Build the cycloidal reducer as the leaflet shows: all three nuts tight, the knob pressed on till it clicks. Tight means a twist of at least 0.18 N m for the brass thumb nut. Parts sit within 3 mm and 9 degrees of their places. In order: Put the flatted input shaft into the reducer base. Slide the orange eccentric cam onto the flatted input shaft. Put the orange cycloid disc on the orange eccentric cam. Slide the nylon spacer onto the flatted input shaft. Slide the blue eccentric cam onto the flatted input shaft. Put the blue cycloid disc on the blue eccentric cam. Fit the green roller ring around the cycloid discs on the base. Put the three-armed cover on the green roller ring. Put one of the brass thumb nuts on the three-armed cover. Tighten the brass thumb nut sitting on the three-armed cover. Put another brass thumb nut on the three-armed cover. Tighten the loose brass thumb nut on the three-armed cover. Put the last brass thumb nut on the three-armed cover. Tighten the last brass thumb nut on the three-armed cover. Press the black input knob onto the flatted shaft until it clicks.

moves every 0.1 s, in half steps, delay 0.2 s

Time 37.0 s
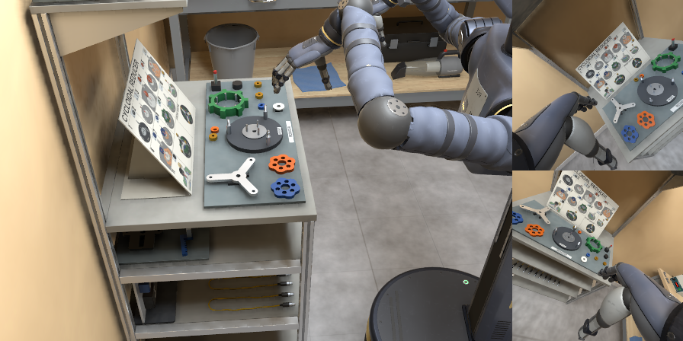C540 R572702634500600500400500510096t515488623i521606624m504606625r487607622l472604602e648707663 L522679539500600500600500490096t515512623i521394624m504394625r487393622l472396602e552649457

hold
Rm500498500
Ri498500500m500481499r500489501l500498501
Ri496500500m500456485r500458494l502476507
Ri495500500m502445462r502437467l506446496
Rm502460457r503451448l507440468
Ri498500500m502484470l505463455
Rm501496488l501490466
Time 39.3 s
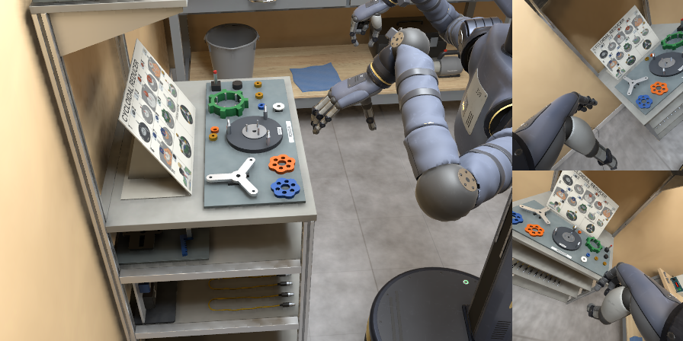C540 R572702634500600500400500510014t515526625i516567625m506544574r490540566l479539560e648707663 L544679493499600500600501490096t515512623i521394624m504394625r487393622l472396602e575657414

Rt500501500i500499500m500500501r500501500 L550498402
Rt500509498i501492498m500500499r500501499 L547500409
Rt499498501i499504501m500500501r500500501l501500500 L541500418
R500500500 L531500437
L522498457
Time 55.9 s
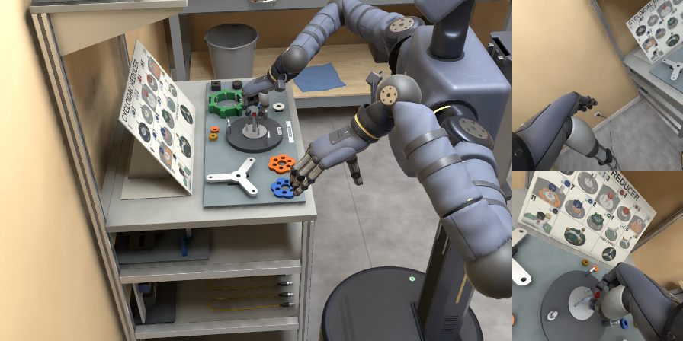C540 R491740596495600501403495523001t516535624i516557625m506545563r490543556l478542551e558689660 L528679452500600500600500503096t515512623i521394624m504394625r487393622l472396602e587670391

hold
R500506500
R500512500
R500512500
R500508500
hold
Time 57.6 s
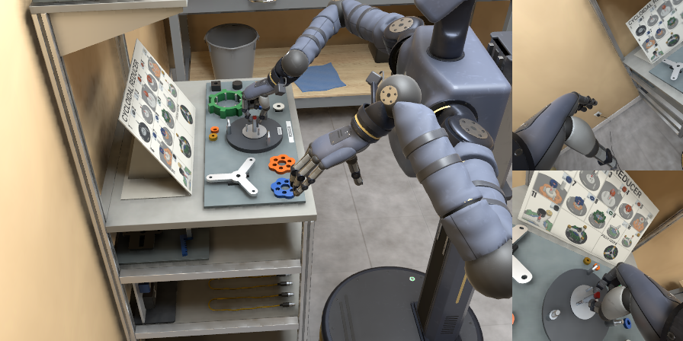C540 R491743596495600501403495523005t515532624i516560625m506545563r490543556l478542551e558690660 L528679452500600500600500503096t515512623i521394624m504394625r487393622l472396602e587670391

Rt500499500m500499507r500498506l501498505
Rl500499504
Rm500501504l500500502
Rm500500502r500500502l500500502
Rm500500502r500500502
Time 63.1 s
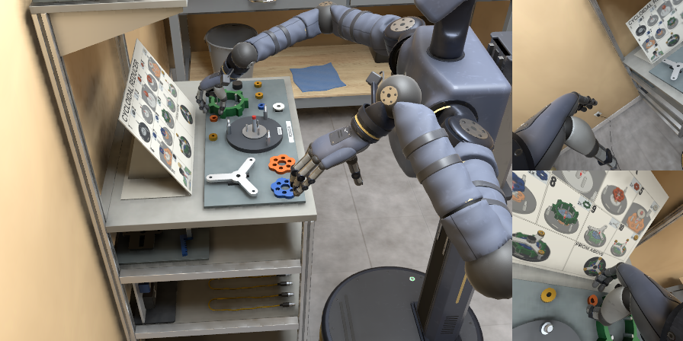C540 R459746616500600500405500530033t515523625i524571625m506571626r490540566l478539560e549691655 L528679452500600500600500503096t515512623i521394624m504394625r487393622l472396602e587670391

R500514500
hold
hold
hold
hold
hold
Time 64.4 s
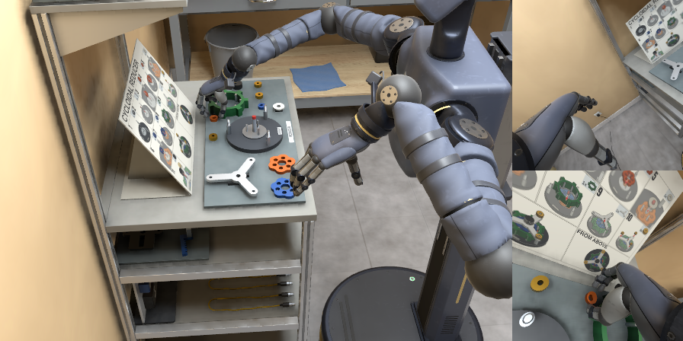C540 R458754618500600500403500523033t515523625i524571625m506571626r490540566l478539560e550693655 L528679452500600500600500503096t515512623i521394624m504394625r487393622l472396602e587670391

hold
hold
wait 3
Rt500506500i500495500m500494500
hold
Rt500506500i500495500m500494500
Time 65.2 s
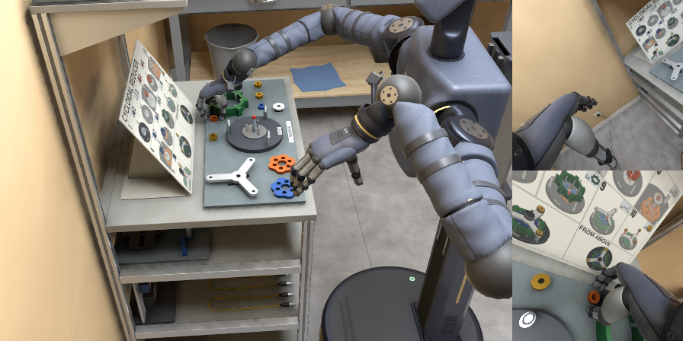C540 R458755618500600500403500523031t515523625i524570625m506569626r490540566l478539560e550694655 L528679452500600500600500503096t515512623i521394624m504394625r487393622l472396602e587670391

R500502500t500506500i500495500m500494500
Rt500506500i500495500m500494500
Rt500504500i500494500m500499500
Rt500505499i500499500m500498499
Rt500509497i499498499m500496498r500500499l501500499
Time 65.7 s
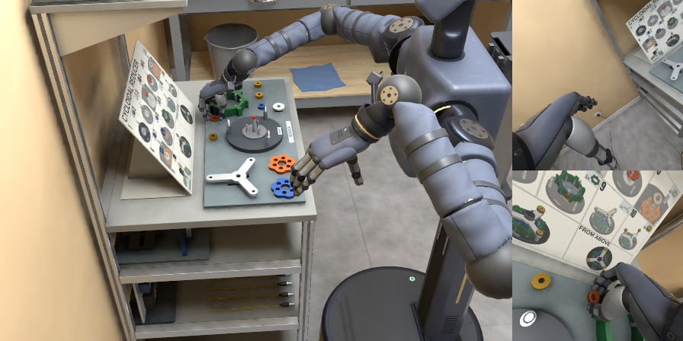C540 R458755618500600500403500523020t515528626i524562626m506563626r490540566l478539560e550694655 L528679452500600500600500503096t515512623i521394624m504394625r487393622l472396602e587670391

Rt501514496i499496498m500493497r500500497l501500497
Rt501515496i499494498
Rr500500497l501500497
Rr500500497l501501497
Rr500500497
hold
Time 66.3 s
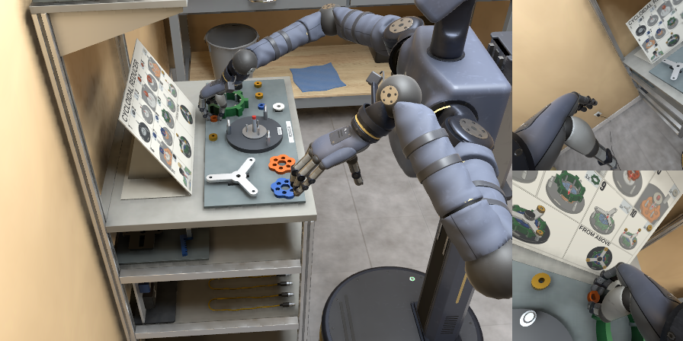C540 R459755618500600500403500523018t515529625i524562625m506562626r490540562l479539555e550694655 L528679452500600500600500503096t515512623i521394624m504394625r487393622l472396602e587670391

Rr500501497l500500498
R498494501
R500478500
R499454498r500501498l500501498
R503434497e503472507
R518426487498508501500
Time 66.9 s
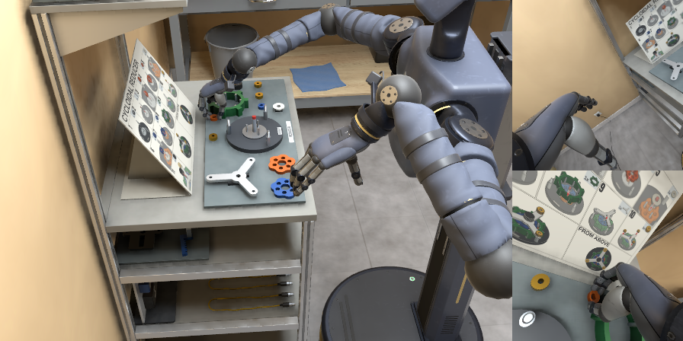C540 R458753618500600500403500523018t515529625i524562625m506562626r490541558l479540553e551693656 L528679452500600500600500503096t515512623i521394624m504394625r487393622l472396602e587670391

R548434469500518500500r500501499l500501499
R570448454500528500500
R584464444500532500500
R587474443500534500500r499501499
R587478443499534498500
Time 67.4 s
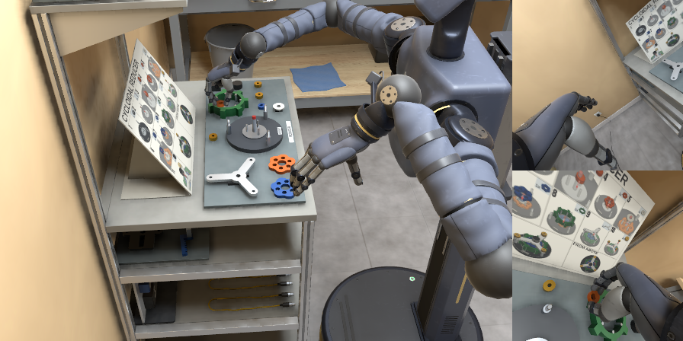C540 R472736609499600500408499540018t515529625i524562625m506562626r490542556l478542551e552688658 L528679452500600500600500503096t515512623i521394624m504394625r487393622l472396602e587670391

R579484448499532498500
R564494456499526498500e471504481
R544506470499518498500
R522516485
R507518495
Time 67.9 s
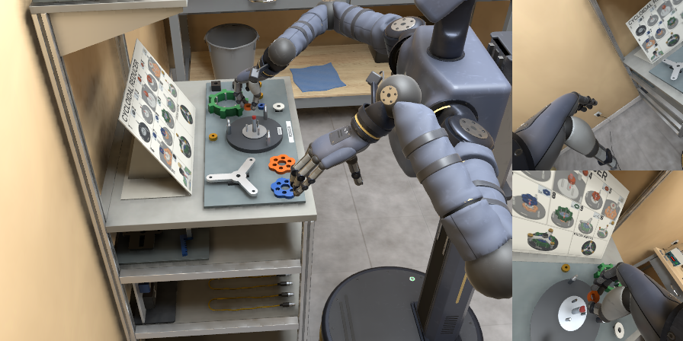C540 R489732598499600500421499561018t515529625i524562625m506562626r490543556l478542551e547689654 L528679452500600500600500503096t515512623i521394624m504394625r487393622l472396602e587670391

hold
R500502500
hold
hold
hold
hold
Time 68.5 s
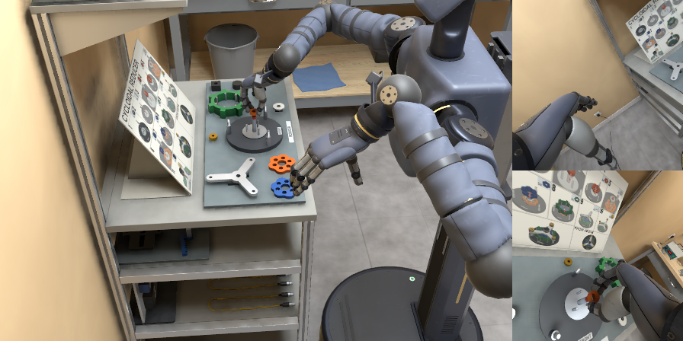C540 R491735596500600499422500562018t515529625i524562625m506562626r490543556l478542551e547690654 L528679452500600500600500503096t515512623i521394624m504394625r487393622l472396602e587670391

hold
R500504500502500499500
R500508500
R500508500
R500506500
R500506500
R500506500
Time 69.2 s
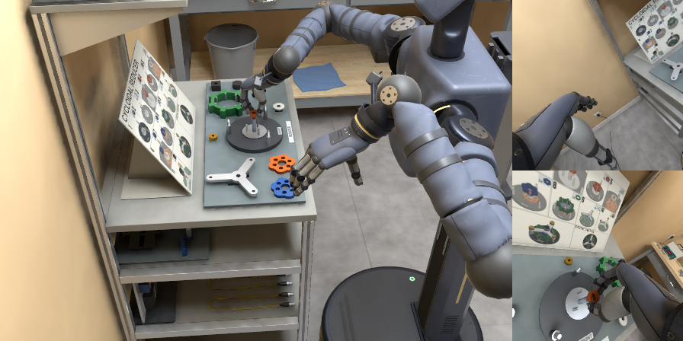C540 R491736596500600500422500562018t515529625i524562625m506562626r490543556l478542551e546691653 L528679452500600500600500503096t515512623i521394624m504394625r487393622l472396602e587670391

R500506500
R500506500
R500504500
hold
hold
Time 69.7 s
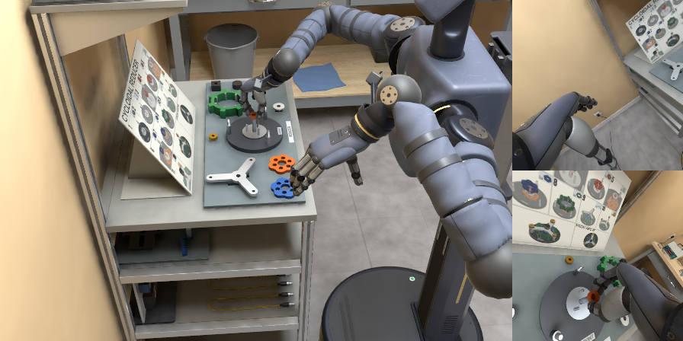C540 R491738596500600500422500562018t515529625i524562625m506562626r490543556l478542551e546691653 L528679452500600500600500503096t515512623i521394624m504394625r487393622l472396602e587670391

R500512500
R500526500
R500534500
R502538499
R500538500
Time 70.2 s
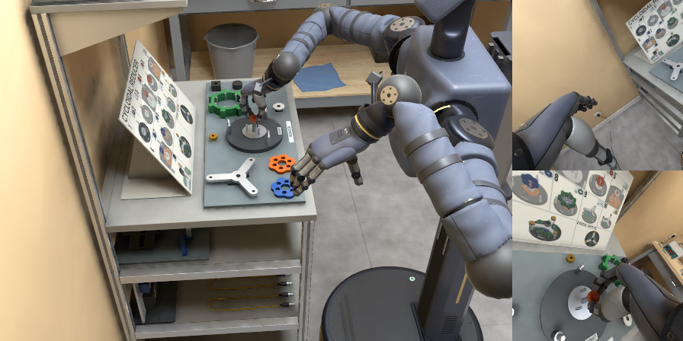C540 R491742596500600500422500562018t515529625i524562625m506562626r490543556l478542551e547693653 L528679452500600500600500503096t515512623i521394624m504394625r487393622l472396602e587670391

R500534500
R500526500
R502518499
hold
hold
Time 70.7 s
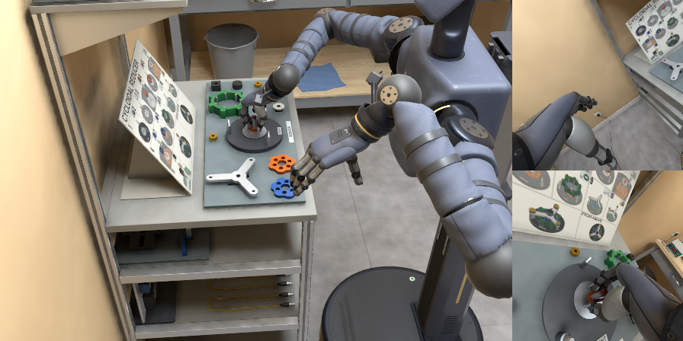C540 R491750597500600500422500562018t515529625i524562625m506562626r490543556l478542551e547696653 L528679452500600500600500503096t515512623i521394624m504394625r487393622l472396602e587670391

hold
Rt501507499i499497499m500496499
Rt499500500i500499500m500499500
Rt500499500i500502500m500501500
R500502500t500497500i500503500m500503500
Rt500497500i500504500m500504500
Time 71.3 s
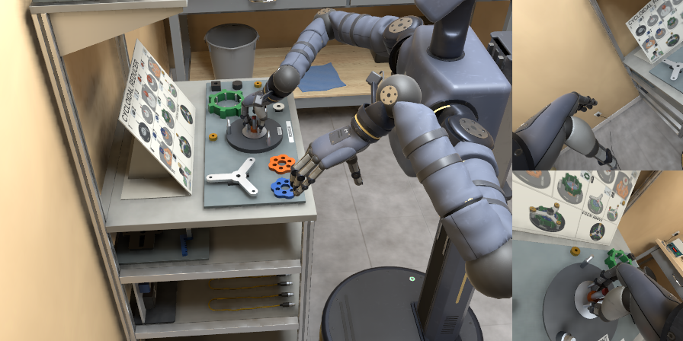C540 R491750597500600500422500562020t515528625i524563626m506563626r490543556l478542551e547696653 L528679452500600500600500503096t515512623i521394624m504394625r487393622l472396602e587670391

Rt500496500
Ri500502500m500503500
Rt500496500
hold
hold
Rt501498500m500501500
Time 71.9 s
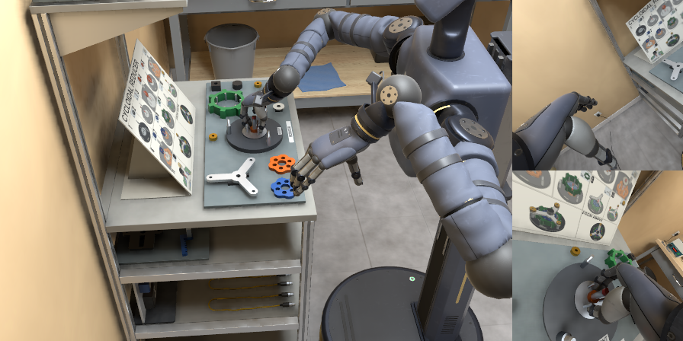C540 R491750597500600500422500562029t515524625i524567626m506568626r490543556l478542551e547696653 L528679452500600500600500503096t515512623i521394624m504394625r487393622l472396602e587670391

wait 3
R500482500t501494500i500505500m500506500r500499502l500499501
R500460500t501485499i500513500m500516499r501497503l501498505e494478502
R499434498t500480499i500520500m500521499r500498506l500499504
R504418494502498499500t500481500i500522500m500520500r500499504l501498504
R517424472502488499500l501499504
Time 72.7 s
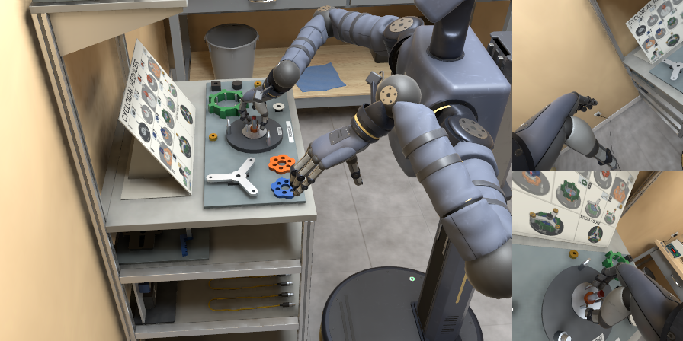C540 R491743596500600500422500562056t516510624i524580626m507583625r490540559l478540554e547693653 L528679452500600500600500503096t515512623i521394624m504394625r487393622l472396602e587670391

R530444445500478500500t500495500r500500502l501499504
R542476424500470500500r500500502
R548502413499464498500r500500502
R550514408499462498500r500500502e458516458
R551518410500462500500r500500502e457516454
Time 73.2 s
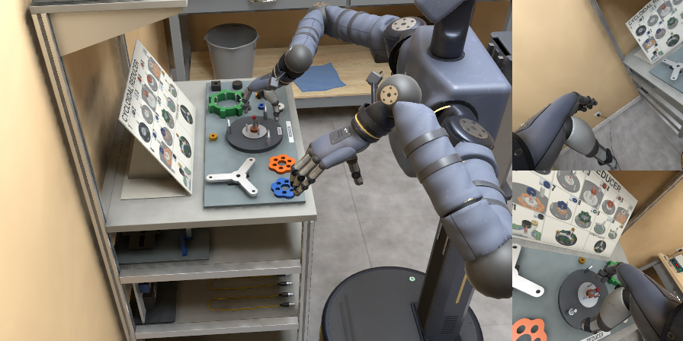C540 R500732579500600501409500541081t515499624i524595626m507595626r490540564l479539559e540692648 L528679452500600500600500503096t515512623i521394624m504394625r487393622l472396602e587670391

R549530415498466501500r500500502e461524453
R544544425497470499500
R527562453499480498500
R510570481
R503560497
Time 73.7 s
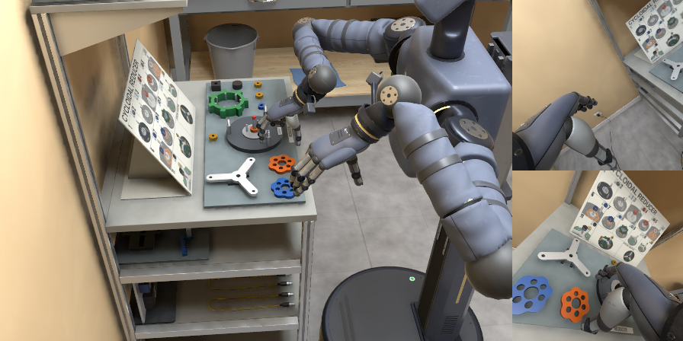C540 R510741561500600500402500517081t515499624i524595626m507595626r490540566l479539559e531699637 L528679452500600500600500503096t515512623i521394624m504394625r487393622l472396602e587670391

R502538499498500501500
R500518500
hold
hold
hold
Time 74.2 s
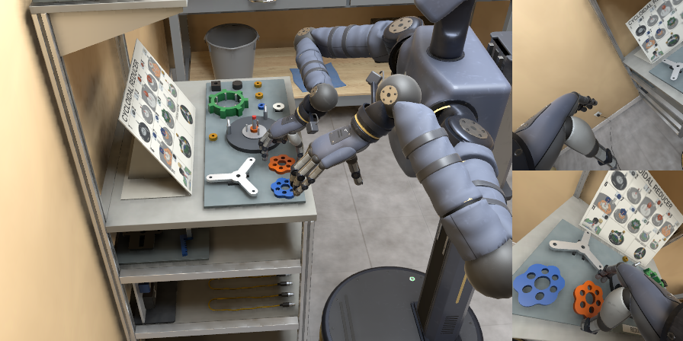C540 R510751560500600500401500517081t515499624i524595626m507595626r490540566l479539559e533704637 L528679452500600500600500503096t515512623i521394624m504394625r487393622l472396602e587670391

hold
hold
R500500500
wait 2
R500510500501500502500
R500518500501498504500
R500522500
R501522502e503502503
R501518502
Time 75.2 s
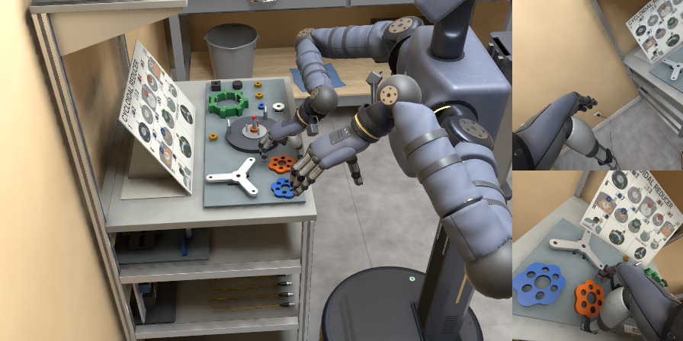C540 R510754561498600501401498516081t515499624i524595626m507595626r490540566l479539559e534706637 L528679452500600500600500503096t515512623i521394624m504394625r487393622l472396602e587670391

R500510500
hold
R500504500
R500504500
hold
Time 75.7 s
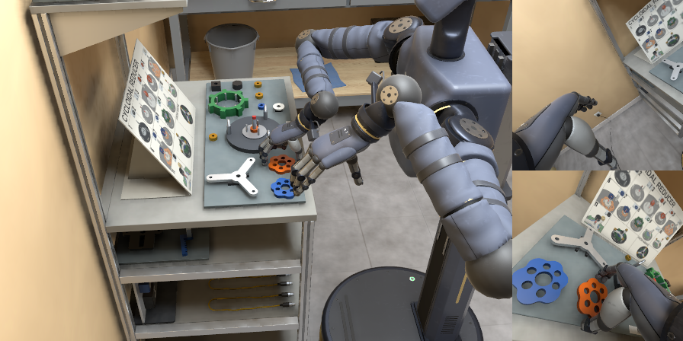C540 R510756561498600501401498516079t515500624i524592625m506594625r490540566l479539559e534706637 L528679452500600500600500503096t515512623i521394624m504394625r487393622l472396602e587670391

hold
Rt500505500i500497499m500496500
Rt500506500i500496500m500495500
Rt500506500i500496500
Rt500502500i500494500m500495500
hold
Ri499500500m500495501
Ri500501500m500495500
Rm500495500
hold
Rm500495500
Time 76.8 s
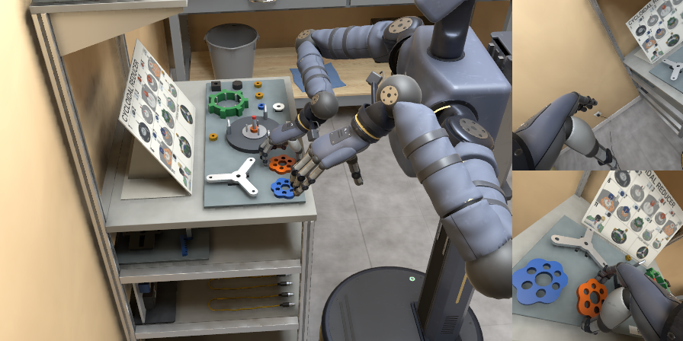C540 R510756561498600501401498516074t515500624i524589625m506589625r490540566l479539559e534706637 L528679452500600500600500503096t515512623i521394624m504394625r487393622l472396602e587670391

Rm500495500
hold
Rm500495500
Rm500495500
hold
Rm500495500
Rm500499501
Rt500516501i499493500m500494500r500500499l500501499
Rt501529499i499487500m500488499r500500497l500501498
Rt502540496i499482499m500482497l501500497
Rr500500497l501500497
Rt503540494i499484498m499485497r500500497
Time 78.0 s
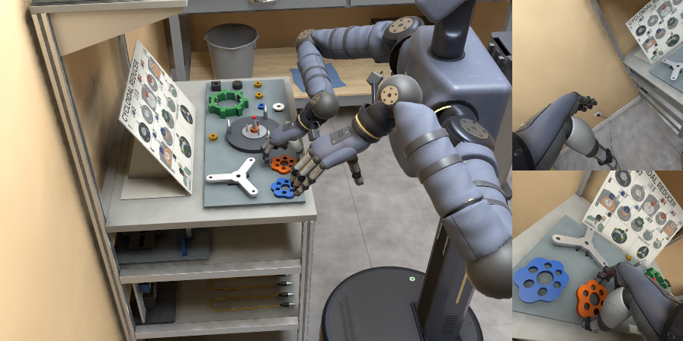C540 R511756560498600501401498516065t515503624i523582625m507583625r490540564l479539557e534706637 L529679452500600500600500503096t515512623i521394624m504394625r487393622l472396602e587670391

Ri499485498r500500497l500500498
Rr500500497l500500498
R494504502500502500500l500501498
R494502502r500501497l500501498
R494490502
R494472502
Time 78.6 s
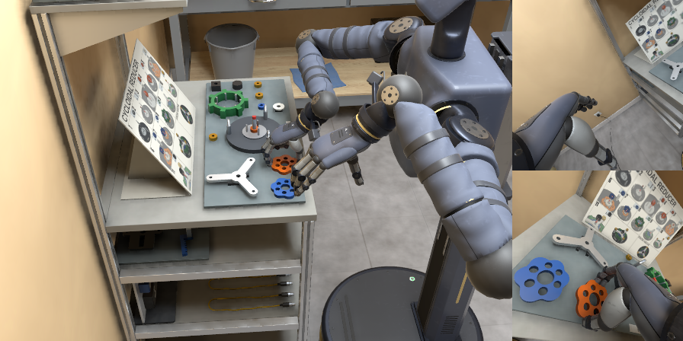C540 R511756560499600500401499516064t515503625i523582625m506582625r490540559l479540553e534706637 L528679452500600500600500503096t515512623i521394624m504394625r487393622l472396602e587670391

R496448501r500501499l500501499
R499432503
R494420513500504500500e488454509
R484420530500508500500t502538494i499483498m499484497r499501499l500501499
R468442555500514500500
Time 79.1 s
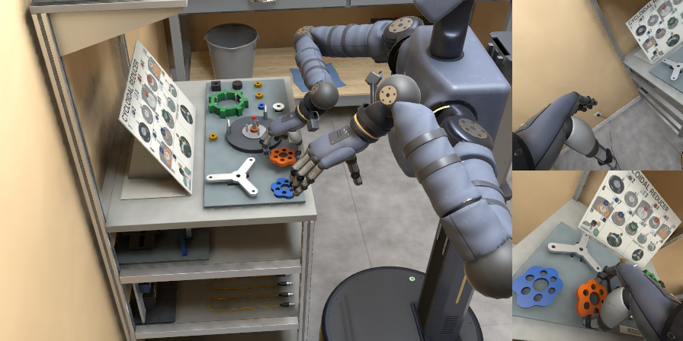C540 R510744561499600500401498517063t515505625i523583625m506584625r490541557l478541552e532699638 L528679452500600500600500503096t515512623i521394624m504394625r487393622l472396602e587670391

R455470577500520500500
R446486589500522500500
R446492589500522500500
R449492586500522500500
R455494579500520500500
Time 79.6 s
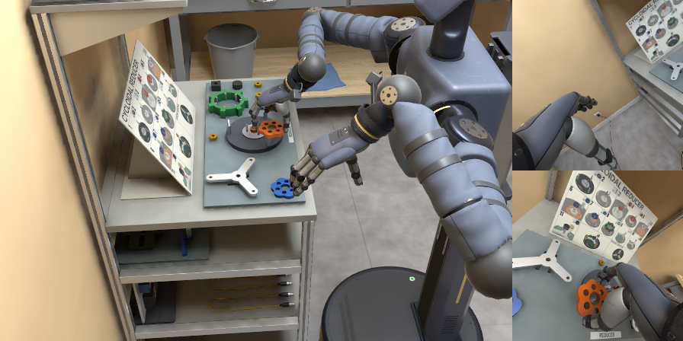C540 R498733581499600500406499534063t515505625i523583625m506584625r490542556l478542551e543691651 L528679452500600500600500503096t515512623i521394624m504394625r487393622l472396602e587670391

R461498566500516500500
R470506550500514500500e521488516
R483514528
R494516511
R501512502
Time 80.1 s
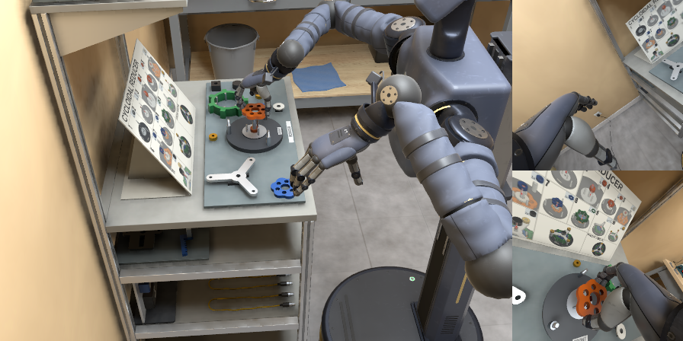C540 R490734597499600500411499546063t515505625i523583625m506584625r490542556l478542551e551688657 L528679452500600500600500503096t515512623i521394624m504394625r487393622l472396602e587670391

hold
hold
hold
hold
R501506497502500499500
R502516495504498499500
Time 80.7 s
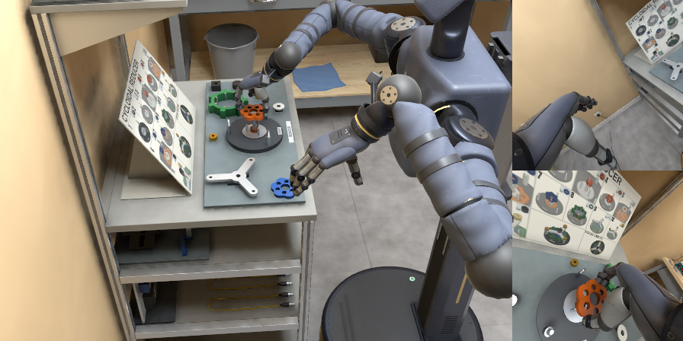C540 R489736597499600500411499546063t515505625i523583625m506584625r490542556l478542551e551689657 L528679452500600500600500503096t515512623i521394624m504394625r487393622l472396602e587670391

R501530497504498499500
R500540500
R501540502
R501534502t501537493i500483498r500501499
R500524500
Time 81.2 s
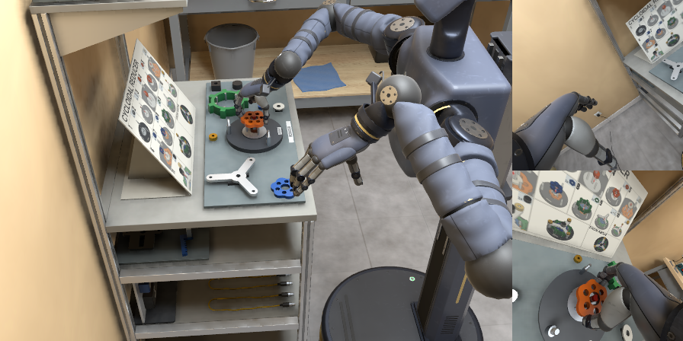C540 R490744597500600503411499546063t515505625i523583625m506584625r490542556l478542551e550692656 L528679452500600500600500503096t515512623i521394624m504394625r487393622l472396602e587670391

R500516500
R500506500
hold
hold
hold
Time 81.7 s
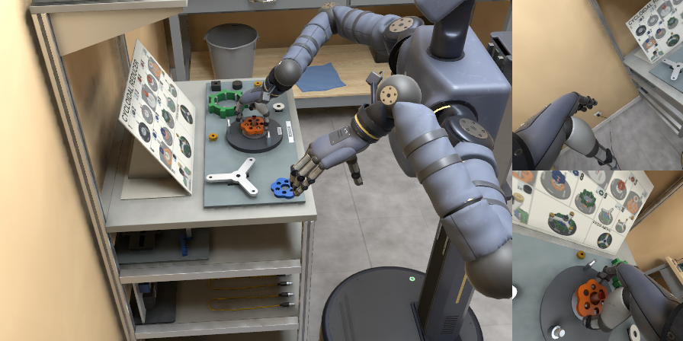C540 R490747597500600502411499546063t514505624i523583625m506584625r490543555l478542551e551693656 L528679452500600500600500503096t515512623i521394624m504394625r487393622l472396602e587670391

hold
R500500500
R500502500501502502500
hold
R502502499
R500504500
R500506500
R500506500
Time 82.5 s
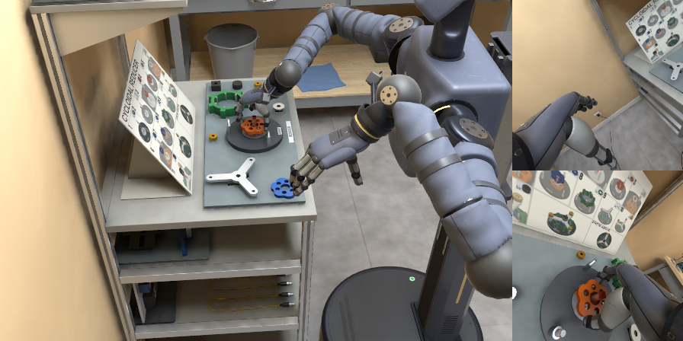C540 R490748597499600503411498546063t514505624i523583625m506584625r490543555l478542551e550694655 L528679452500600500600500503096t515512623i521394624m504394625r487393622l472396602e587670391

R500508500t503537494m500483496
hold
hold
hold
R501502502
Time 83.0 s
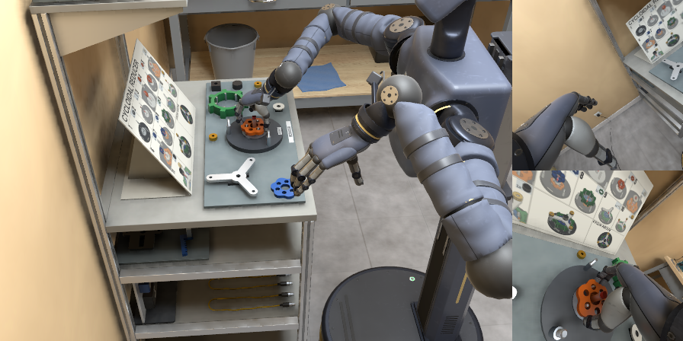C540 R490749597499600503411498546063t513505624i524583625m507584625r490543555l478542551e550694655 L528679452500600500600500503096t515512623i521394624m504394625r487393622l472396602e587670391

R503496501
R500494500t505537494
R500492500
hold
hold
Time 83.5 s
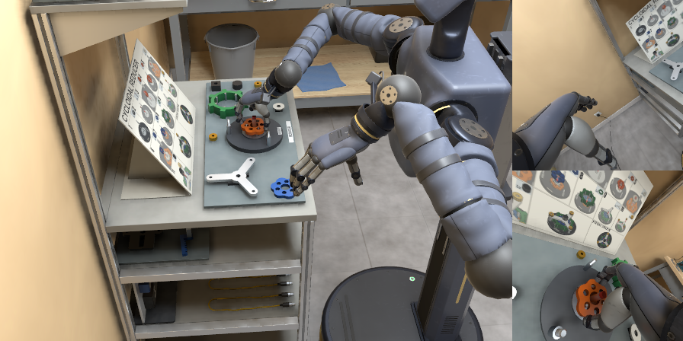C540 R490748597499600503411498546063t516505624i524583625m507584625r490543555l478542551e550694655 L528679452500600500600500503096t515512623i521394624m504394625r487393622l472396602e587670391

R500498500
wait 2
R501502502
R501504502502498499500
R501506502
R500506500
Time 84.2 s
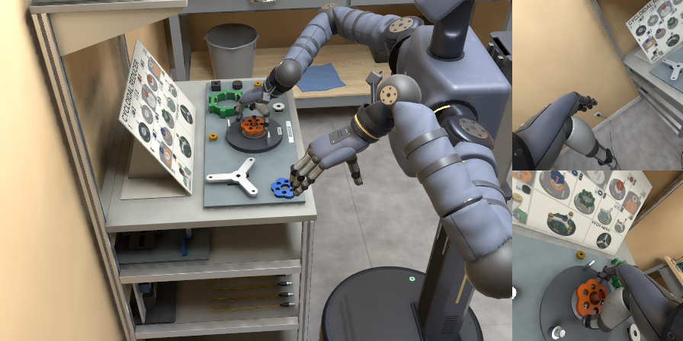C540 R490748597499600504411498546063t516505624i524583625m507584625r490543555l478542551e551694656 L528679452500600500600500503096t515512623i521394624m504394625r487393622l472396602e587670391

R500506500
R500508500
hold
R500508500500500500500
hold
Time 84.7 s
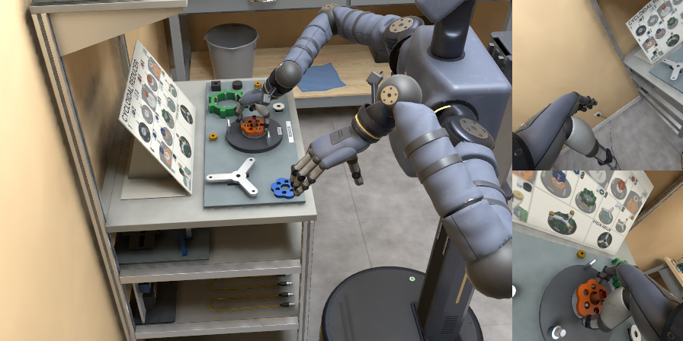C540 R490749597499600504411497546063t516505624i524583625m507584625r490543555l478542551e551694655 L528679452500600500600500503096t515512623i521394624m504394625r487393622l472396602e587670391

hold
R501502502
R501498502
R500494500
R500492500
hold
Rt501537494
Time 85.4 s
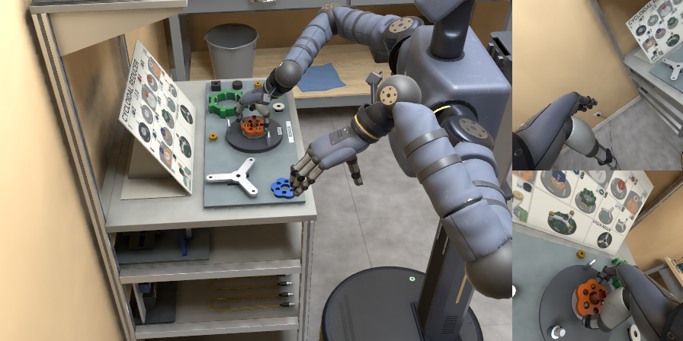C540 R490748597499600504411498546063t516505624i524583625m507584625r490543555l478542551e551694656 L528679452500600500600500503096t515512623i521394624m504394625r487393622l472396602e587670391

hold
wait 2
R500502500
R500504500498500501500
R501506502
R501506502
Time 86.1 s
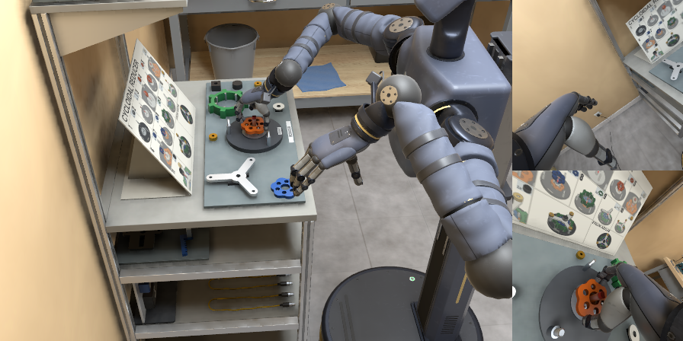C540 R490748597499600503411498546063t515505624i524583625m507584625r490543555l478542551e551694656 L528679452500600500600500503096t515512623i521394624m504394625r487393622l472396602e587670391

R500506500
R500508500
hold
hold
R501502502
